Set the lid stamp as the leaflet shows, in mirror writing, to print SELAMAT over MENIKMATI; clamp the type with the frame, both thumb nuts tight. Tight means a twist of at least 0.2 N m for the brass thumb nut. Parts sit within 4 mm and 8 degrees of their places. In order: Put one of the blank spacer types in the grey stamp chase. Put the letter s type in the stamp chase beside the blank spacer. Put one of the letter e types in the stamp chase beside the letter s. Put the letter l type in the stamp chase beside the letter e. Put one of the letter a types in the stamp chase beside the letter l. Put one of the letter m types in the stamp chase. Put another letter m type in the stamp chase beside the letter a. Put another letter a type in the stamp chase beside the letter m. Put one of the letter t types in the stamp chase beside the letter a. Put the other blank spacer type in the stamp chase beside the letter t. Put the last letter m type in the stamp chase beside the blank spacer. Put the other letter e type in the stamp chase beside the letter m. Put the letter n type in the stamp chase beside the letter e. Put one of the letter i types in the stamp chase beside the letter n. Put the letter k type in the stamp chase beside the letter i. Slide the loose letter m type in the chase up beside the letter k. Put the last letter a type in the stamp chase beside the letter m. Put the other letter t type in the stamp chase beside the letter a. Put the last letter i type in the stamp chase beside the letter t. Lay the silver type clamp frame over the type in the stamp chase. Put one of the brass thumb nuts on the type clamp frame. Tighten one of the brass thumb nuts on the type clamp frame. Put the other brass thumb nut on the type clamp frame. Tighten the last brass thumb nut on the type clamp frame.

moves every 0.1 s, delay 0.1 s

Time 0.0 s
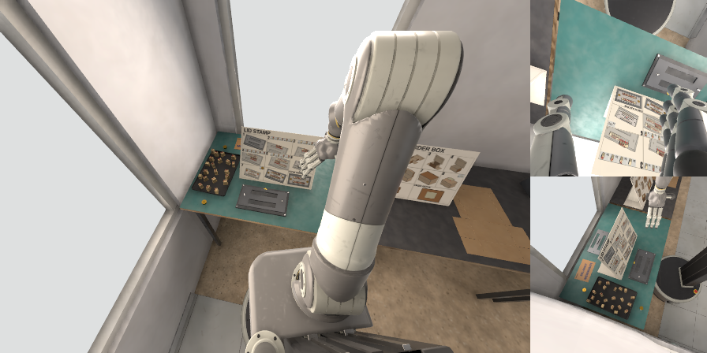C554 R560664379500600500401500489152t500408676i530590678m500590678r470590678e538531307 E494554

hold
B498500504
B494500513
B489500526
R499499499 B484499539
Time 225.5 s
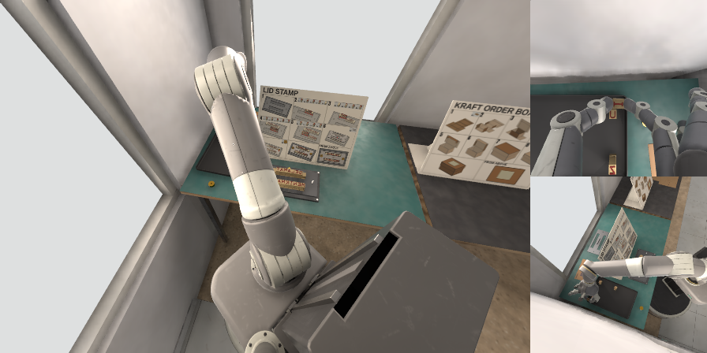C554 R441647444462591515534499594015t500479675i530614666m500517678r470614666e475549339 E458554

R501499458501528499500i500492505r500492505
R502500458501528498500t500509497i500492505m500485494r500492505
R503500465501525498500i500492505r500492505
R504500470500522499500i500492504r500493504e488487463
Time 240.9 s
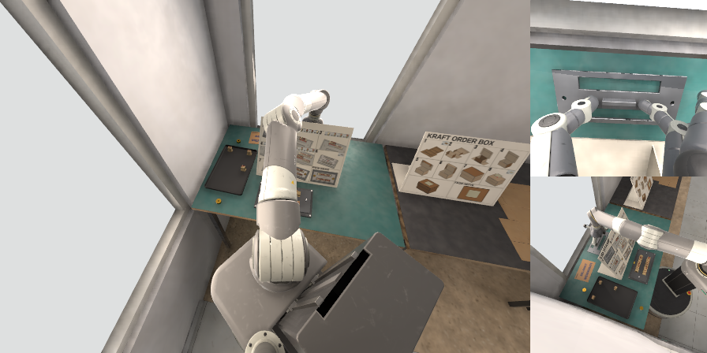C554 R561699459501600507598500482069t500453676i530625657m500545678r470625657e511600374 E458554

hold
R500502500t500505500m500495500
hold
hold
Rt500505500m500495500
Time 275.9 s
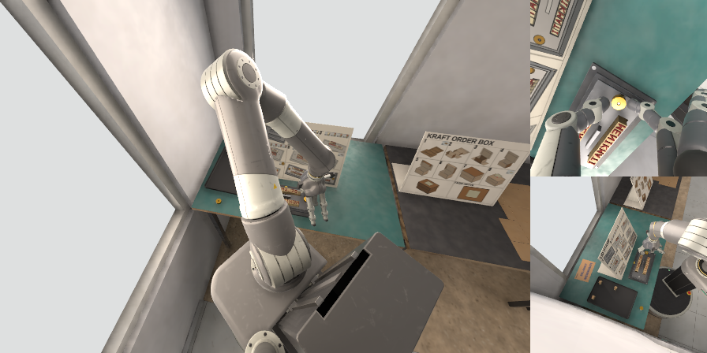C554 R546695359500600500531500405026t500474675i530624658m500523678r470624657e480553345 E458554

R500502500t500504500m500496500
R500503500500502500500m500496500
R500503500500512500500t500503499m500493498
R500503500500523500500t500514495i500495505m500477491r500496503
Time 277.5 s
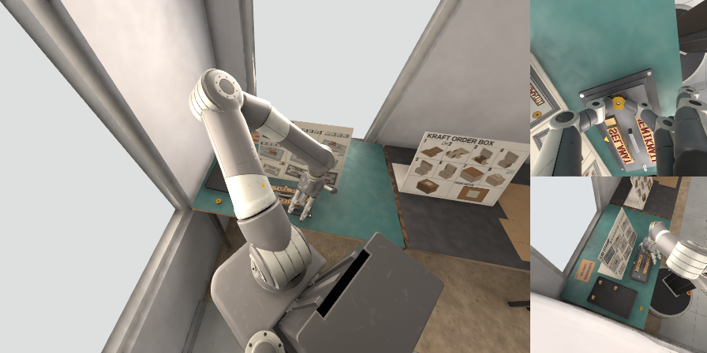C554 R546695359500600500445500416017t500478674i530606672m500519677r470599675e469564350 E458554

Rr500497501
Rr500496502
R501502499500503500500
R501502499500510500500
R501502499499518500500
R501502499499519500500
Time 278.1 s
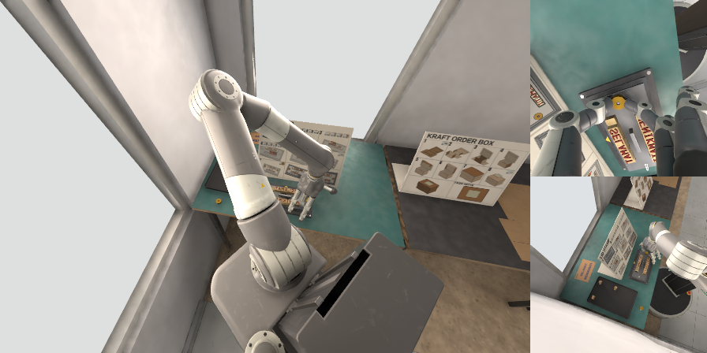C554 R546695359500600500438500421017t500478674i530606672m500519677r470595677e468566351 E458554

R502502497500516500500
R503502496500509500500
hold
hold
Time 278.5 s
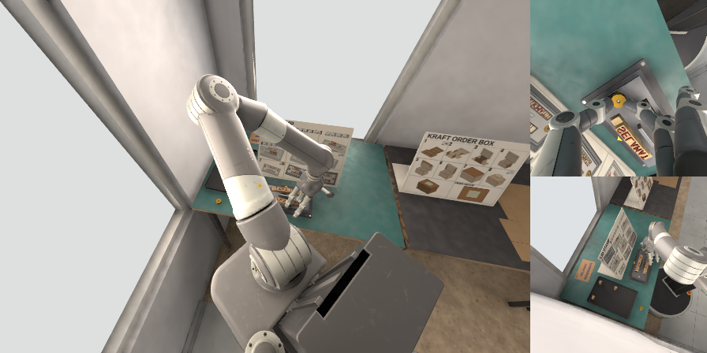C554 R545695360500600501425500434015t500479674i530606672m500518677r470594677e467568351 E458554

R503502495499501500500
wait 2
Rt500513495i500501499m500479491
Rt500499500i500501500m500499500
Rt500498500i500501500m500501500
Rt500498500m500502500
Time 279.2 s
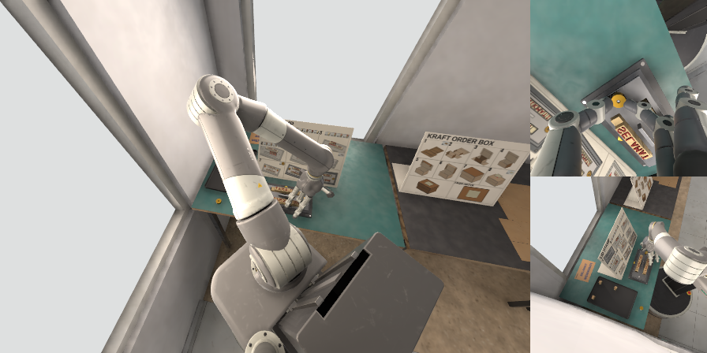C554 R545695360499600501425500434019t500477674i530605672m500519677r470594677e467568351 E458554

R503501496t500497500m500503500
R503499496t500494500i500505497m500507500r500509496
R501492497t500492501i500512491m500508501r500517491
R499484499t500493501i500510493m500507501r500523486
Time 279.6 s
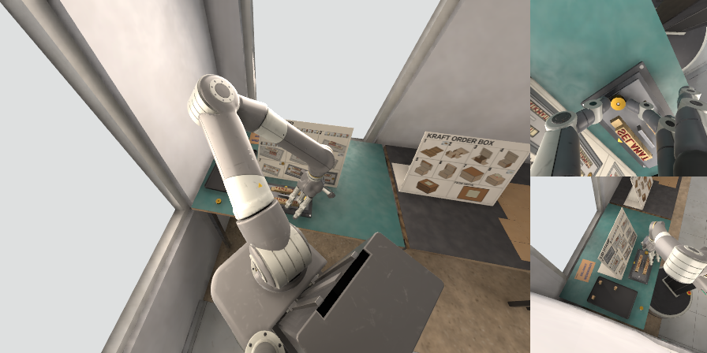C554 R546694358500600500425500434030t500472675i530610669m500525677r470602673e466567350 E458554

R495481501500497500500t500497501i500509493m500503501r500519487
R490483501500492500500i500509492
R477491501500482500500i500506495r500507494e488482476
R464498501500471500500i500509492r500505496e484480470
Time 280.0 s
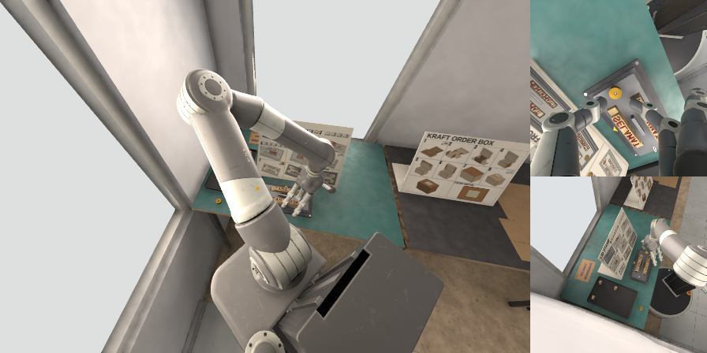C554 R540687359500600500435500424036t500469675i530618663m500529678r470621660e462559342 E458554

R451500501500461500500e480478462
R441500501499453500500i500504496e480475455
R436500500499449500500
R435500501500448500500i500503497r500502498
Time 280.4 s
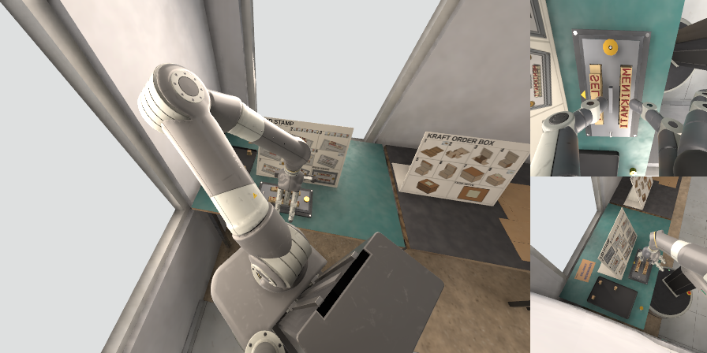C554 R516687359500600499499499400036t500469675i530622660m500528678r470623659e455549323 E458554

R434500501500448500500
R434500501500448501500
R434500501500448501500r500503497
R434500502500448501500
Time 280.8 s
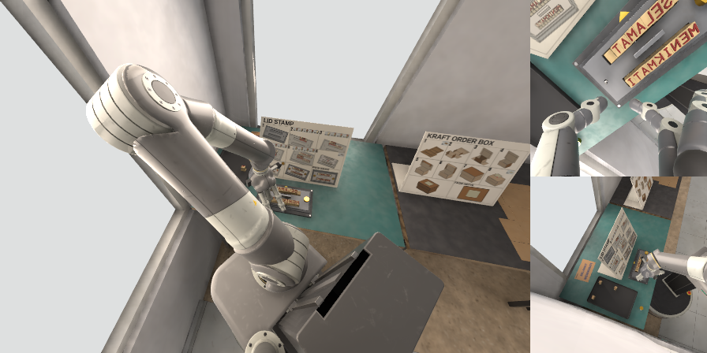C554 R487687359501600500572499431036t500469675i530623659m500528678r470622659e452542305 E458554

R434500502500448501500
R435500501500448501500
R438499501499451501500
R444500501499456501500
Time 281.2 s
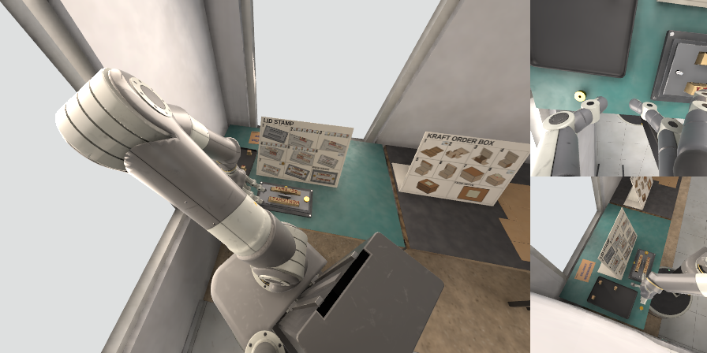C554 R458687360501600500600499504036t500469675i530623659m500528678r470622659e451541298 E458554

R457505501500466501500
R470509501500476501500
R484512501500487501500
R494512501500496501500
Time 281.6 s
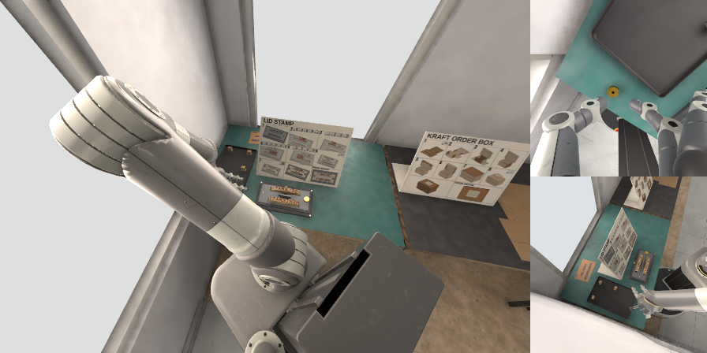C554 R443690360501600500590499543036t500469675i530623659m500528678r470622659e448543300 E458554

R500508500
R501502500
hold
hold
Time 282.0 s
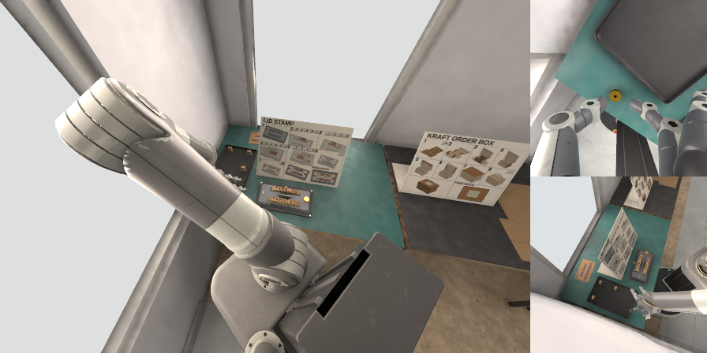C554 R443692360500600500590500543036t500469675i530623659m500528678r470622659e448544301 E458554

hold
R498502497500499500500
R496505495
R497508496
R499510499500500501500
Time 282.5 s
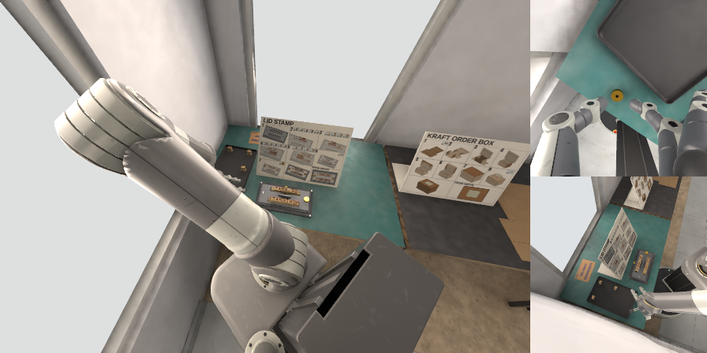C554 R442694359500600500590500544036t500469675i530623659m500528678r470622659e447545301 E458554

R500512500
R501513500
R500511500
R500508500
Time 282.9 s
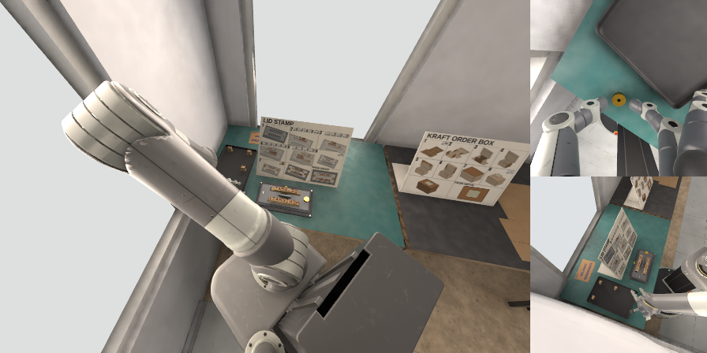C554 R442699359500600500590500544036t500469675i530623659m500528678r470622659e445548305 E458554

R500504500
hold
hold
Rt500504500i500502498m500495500r500502498
hold
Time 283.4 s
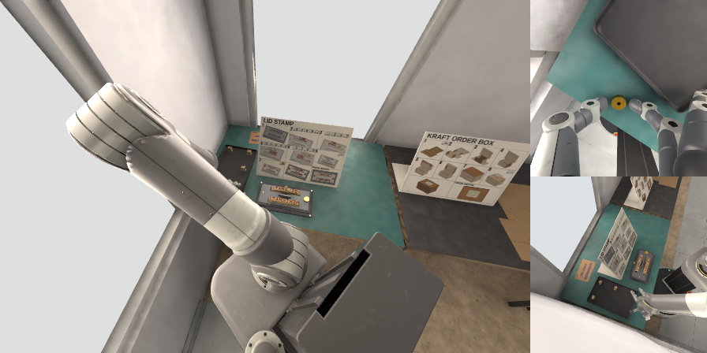C554 R442701359500600500590500544035t500469675i530623659m500528678r470622659e445548306 E458554

Rm500495500
Rt500504500m500495500r500503497
Rt500504500m500495500
Rm500495500
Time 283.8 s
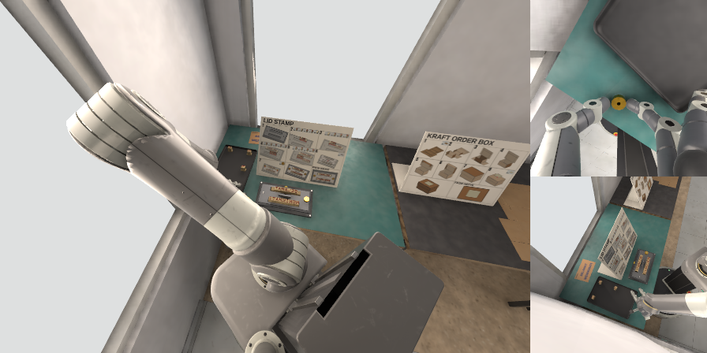C554 R442701359500600500590500544024t500474675i530622660m500521678r470621660e445548306 E458554

Rt500504500m500495500
Rt500502500m500496499
Rt500507497i500499500m500488495r500500499
Rt500512495i500496504m500480491r500496503
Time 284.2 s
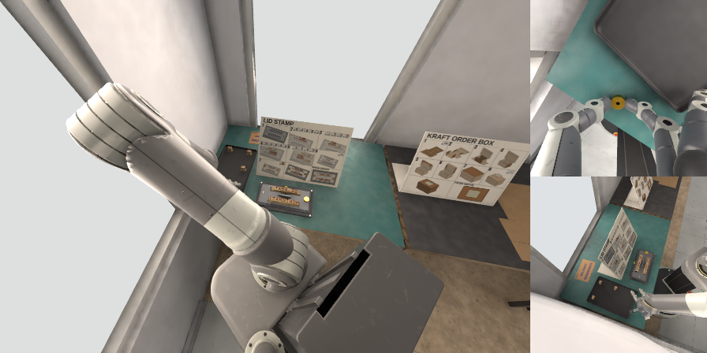C554 R442701359500600500590500544021t500475676i530621661m500520678r470620661e445548306 E458554

Rt500513495i500493506m500479491r500494505
R500501500t500513496i500493505r500494504
Rt500513496i500493505r500496503
R500500500i500494504r500496502
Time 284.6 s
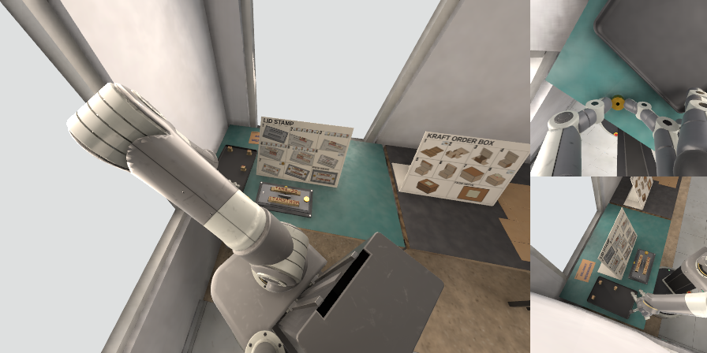C554 R442701359499600500590501544019t500477675i530612667m500519677r470611668e445548306 E458554

Ri500493504r500494504
Ri500494504r500496503
Ri500494504r500494503
Ri500494503r500498501
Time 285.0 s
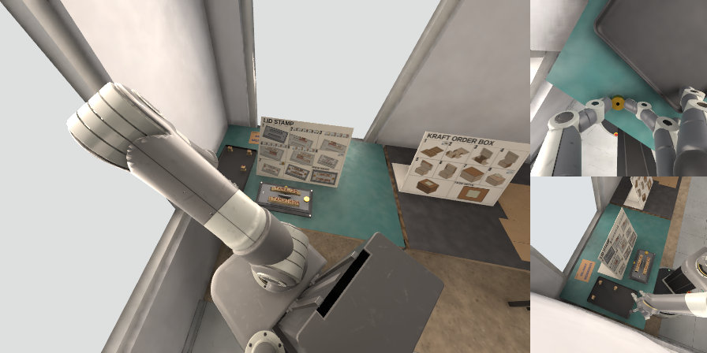C554 R442701359499600500590501544019t500477675i530604672m500519677r470604672e445548306 E458554

R500495500i500498501
R500487500i500499500r500497502
R501478500i500498501r500496502
R502471500500499499500
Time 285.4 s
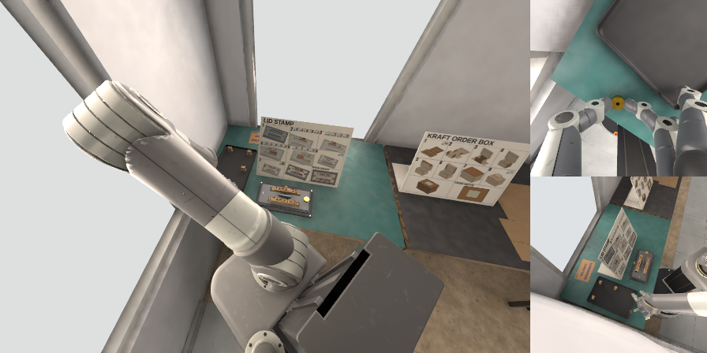C554 R442695359499600500590501544019t500477675i530601674m500519677r470602674e447545302 E458554

R507472501500495499500
R516481503500488500500i500497501r500498501
R530490506500478500500
R543496509500469500500
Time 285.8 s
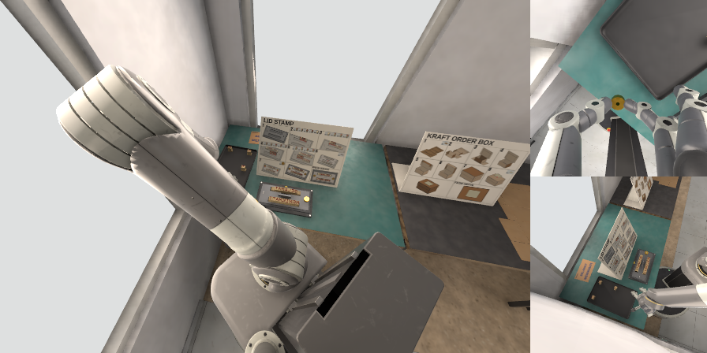C554 R452686360500600501576500565019t500477675i530597675m500519677r470599675e456538301 E458554

R550499509499464500500i500497501
R552500509499462499500
R551500509500462499500
R550500509500463500500
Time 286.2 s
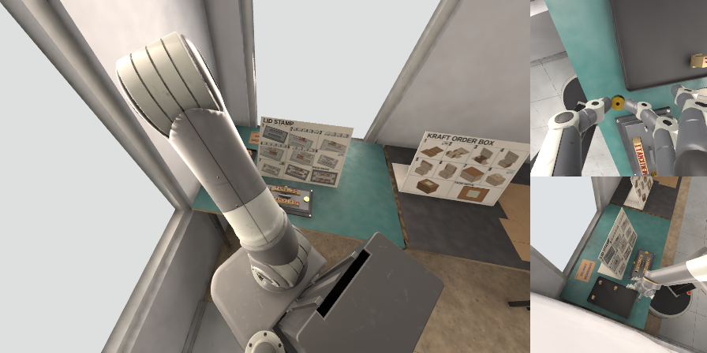C554 R472686364500600500534500594019t500477675i530595676m500519677r470599675e472534311 E458554

R550499509500464500500
R547500509500466499500
R542502508500470499500
R532504506500477499500
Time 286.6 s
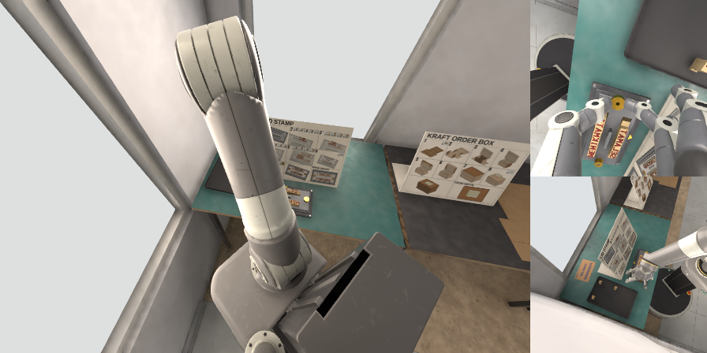C554 R492687368500600500483500598019t500477675i530595676m500519677r470599675e486532319 E458554

R520506504500486500500
R509506501500493500500
R503503500
hold
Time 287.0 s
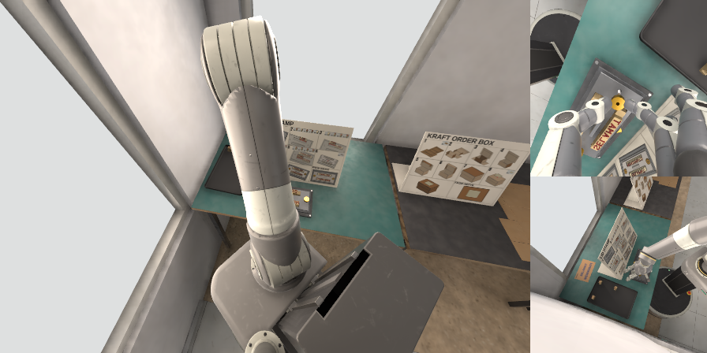C554 R498689369500600500469500595019t500477675i530595676m500519677r470599675e490533322 E458554

R500499500500500499500
hold
R500500500500500500500
R500500500
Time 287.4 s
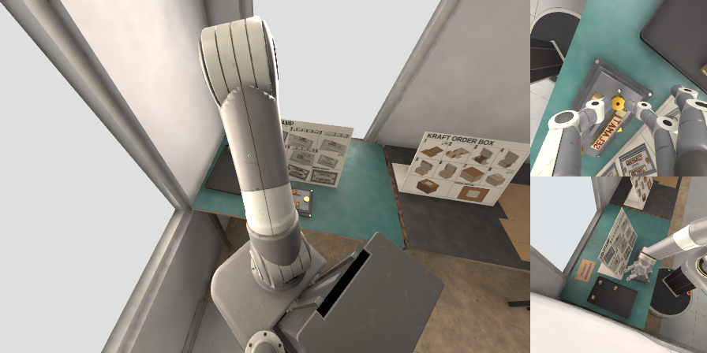C554 R498689369500600500469500595019t500477675i530595676m500519677r470599675e489533322 E458554

hold
hold
R497501500502500501500
R494503499504500501500
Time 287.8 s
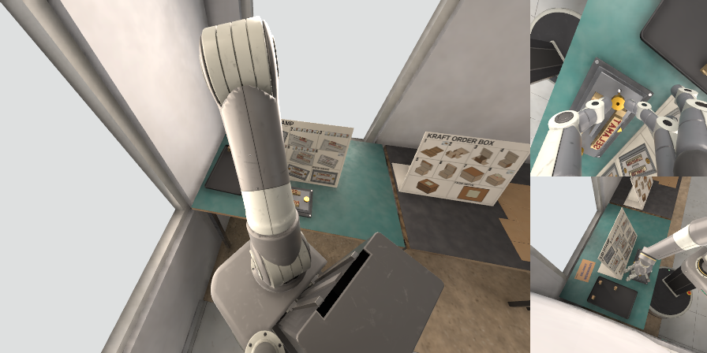C554 R497689369500600501469499595019t500477675i530595676m500519677r470599675e490533322 E458554

R495503499503500501500
R497503499
R499504500
R500505500
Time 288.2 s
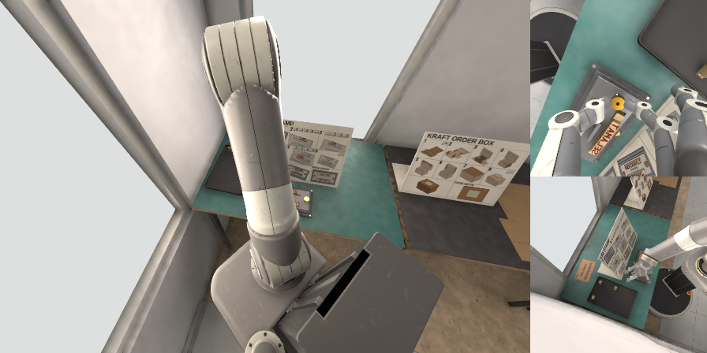C554 R496691369499600503469496595019t500477675i530595676m500519677r470599675e490533323 E458554

R500505500
R500505500
R500505500
R500505500500502500500
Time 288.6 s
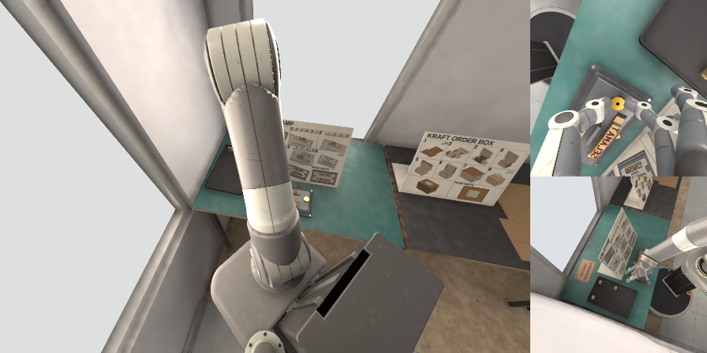C554 R496693369499600503469496595019t500477675i530595676m500519677r470599675e490534325 E458554

R500503500499511500500
R500502501499522500500
R500501501498533500500
R500500500498540500500
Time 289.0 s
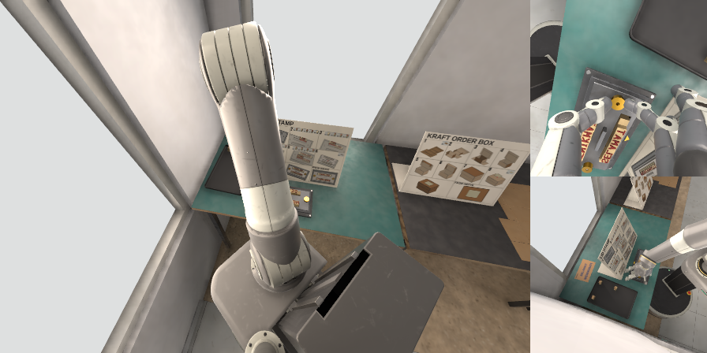C554 R496694369500600501508499600019t500477675i530595676m500519677r470599675e486536326 E458554

R500500500499539500500e479505499
R500500501500531500500
R500500501500517500500
hold
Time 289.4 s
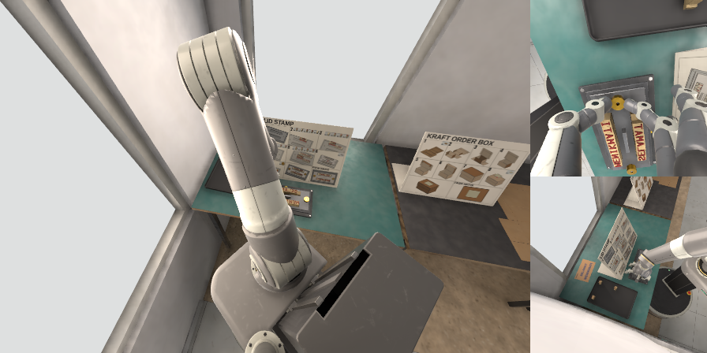C554 R496694369500600500545500589019t500477675i530595676m500519677r470599675e479538326 E458554

R500500501500500500500
Rt500514495m500481493r500499500
Rt500510496m500486495
Rt500503499m500495499r500501500
R500498501t500499500m500501500r500501500
R500495501t500498500m500502500
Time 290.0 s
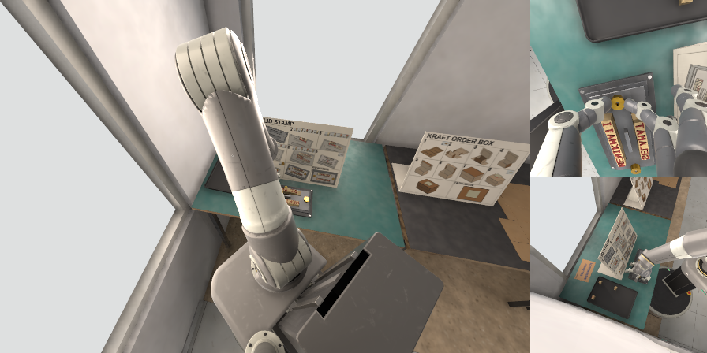C554 R496694369500600500545500589022t500475676i530595676m500520678r470599675e479538325 E458554

R500493501500497500500t500497500m500503500
R499491506500482500500t500496500m500504500
R498490511500465500500t500497500i500507497m500505500r500506497
R498494511500458500500i500516491m500505500r500514492
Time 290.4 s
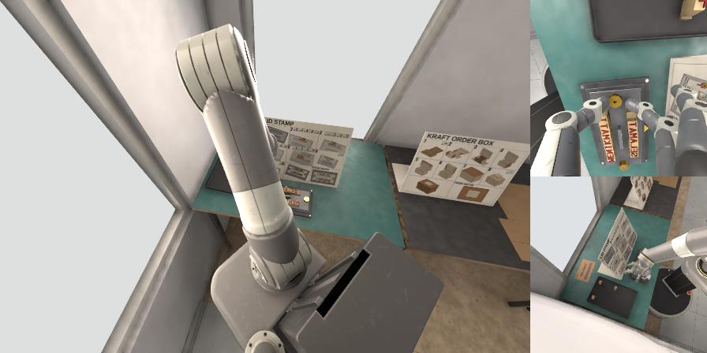C554 R495690372500600500510500599029t500471676i530598675m500524678r470602674e482536323 E458554

R498498510500457500500t500499500i500517491r500514491
R498499509500457500500i500516490r500510493
R498499507500458500500i500515489m500501500r500508493
R499499505500458500500i500511491r500511491
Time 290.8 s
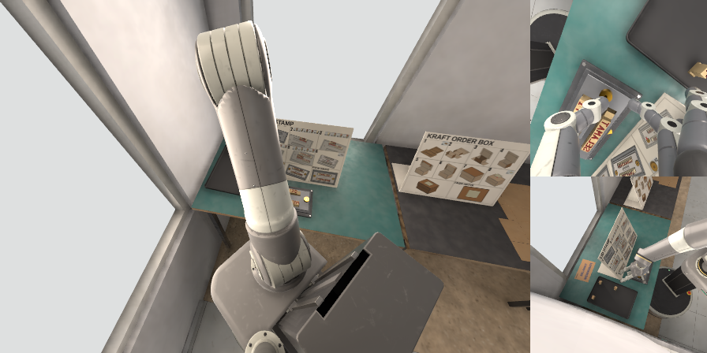C554 R494689376499600500447500584033t500471676i530619662m500527678r470615664e488535325 E458554

R500501503500461500500m500501500r500510492
R501507502500476500500i500504497r500507494
R501511499500492500500
R500509490i500501499r500501499
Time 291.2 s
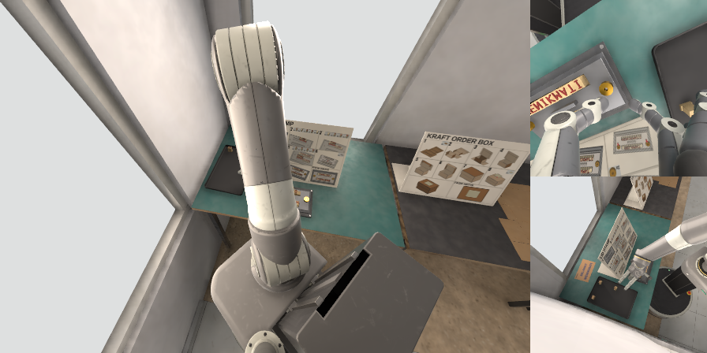C554 R495692376500600500424500564033t500471676i530624657m500527678r470623658e492536329 E458554

R498503481
R491500479
R481501484
R477502496
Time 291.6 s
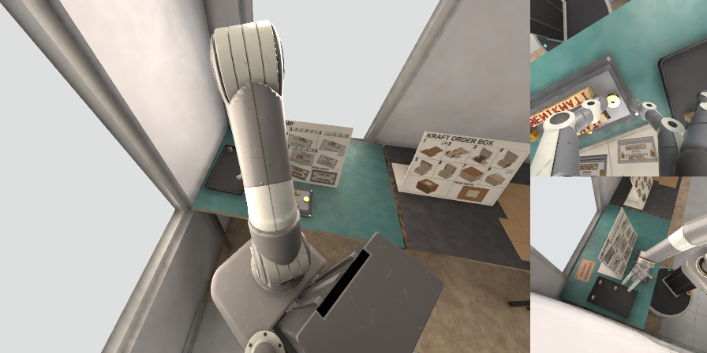C554 R491693369500600500424500565036t500468676i530624657m500528678r470625657e490535326 E458554

R478501507t500502500
R485500517
R494500524t500505500
R508501525
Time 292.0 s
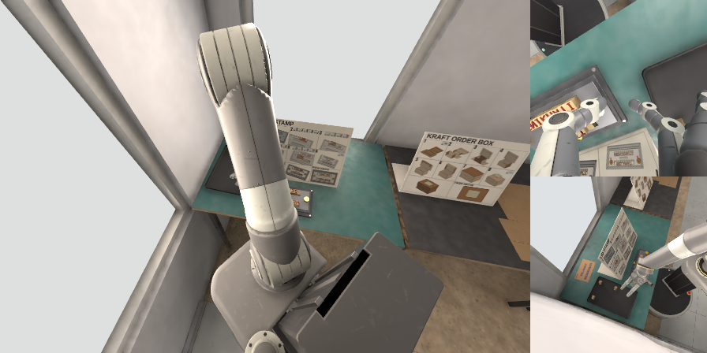C554 R485693373500600499425501566035t500469676i530624657m500528678r470625657e486536328 E458554

R521501522
R524501505
R521500492t500498500
R515500482t500495501
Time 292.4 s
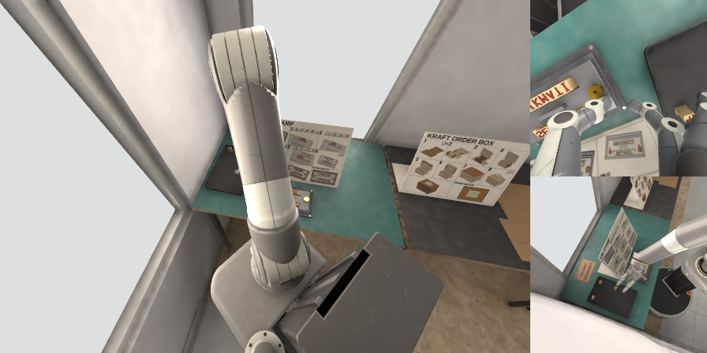C554 R493693378500600500424499565028t500476675i530624657m500528678r470625657e491537330 E458554

R506501476t500493501
R493502476t500491502
R482502481t500492502
R476503493t500495501e484501495
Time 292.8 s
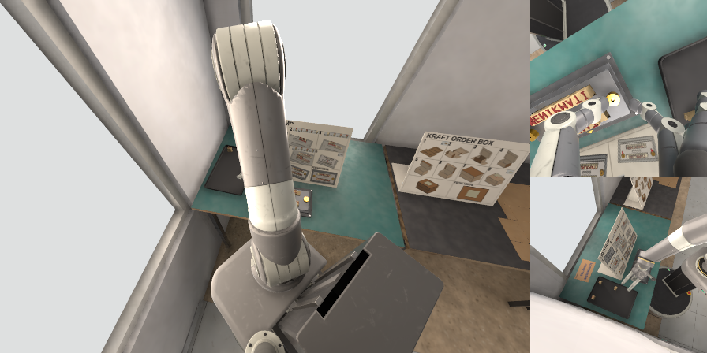C554 R492693369500600500424500565036t500468676i530624657m500528678r470625657e491535326 E458554

R477502505
R484500516t500501500
R493499523t500504500
R507500525t500506499
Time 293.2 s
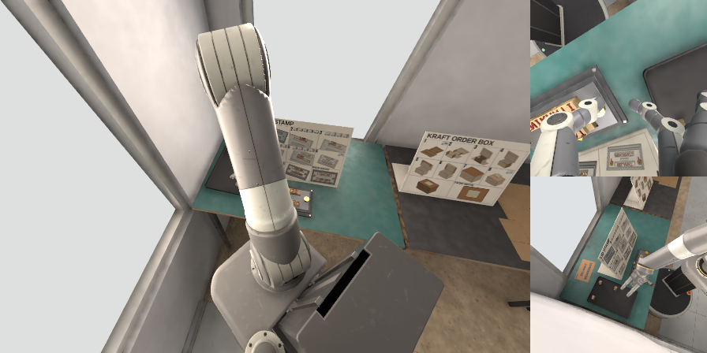C554 R485693373500600498425501566040t500464677i530624657m500528678r470625657e486536327 E458554

R520501525t500506499
R529501514t500502500
R524501494t500499501
R515500482t500496501
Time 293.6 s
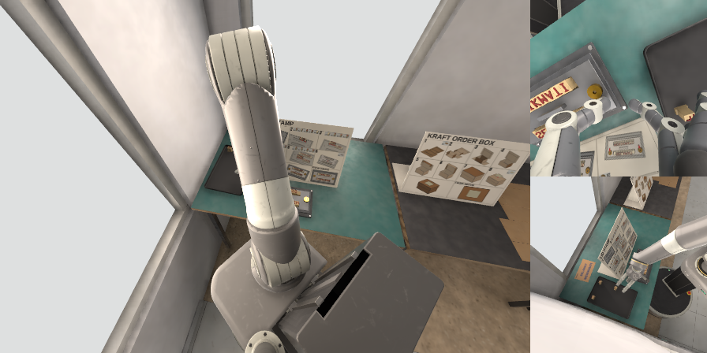C554 R494693377500600500424500565029t500475675i530624657m500528678r470625657e490537330 E458554

R506501477t500494502
R494502476t500493502
R483502481t500493502
R477502492
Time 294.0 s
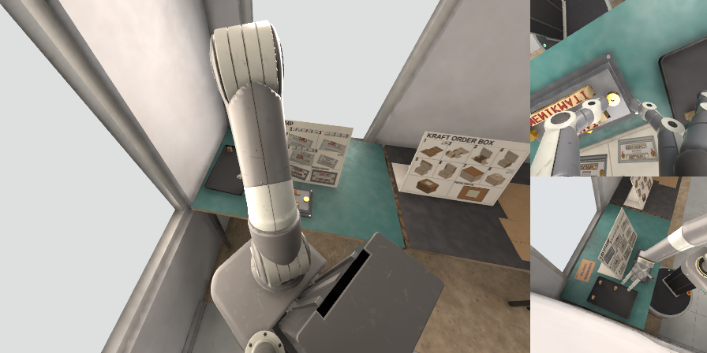C554 R492693369500600500424500565036t500468676i530624657m500528678r470625657e490535326 E458554

R477501504
R483500515t500502500
R491500522t500505499
R504501525t500506499
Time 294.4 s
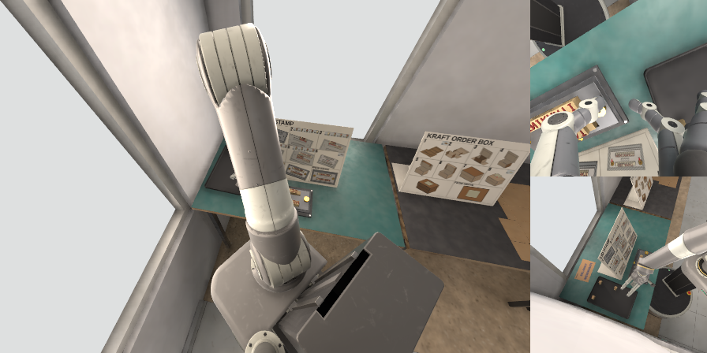C554 R485693373500600499425501566040t500465677i530624657m500528678r470625657e486536328 E458554

R518501525t500507499
R528501516t500503500
R524502496t500500501
R516501483t500496501
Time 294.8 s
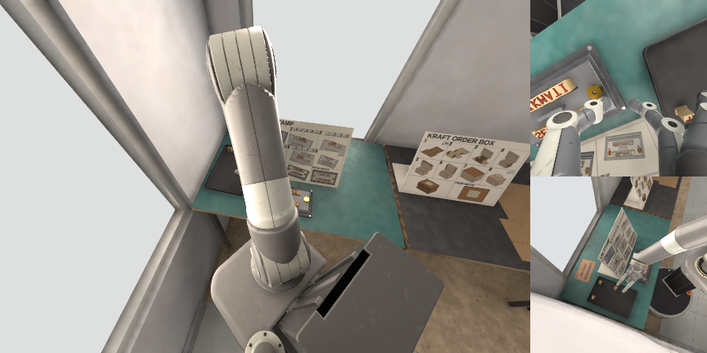C554 R493693378500600500424500565028t500476675i530624657m500528678r470625657e490537330 E458554

R508501477
R496502475t500492502
R484502479t500491502
R477503490
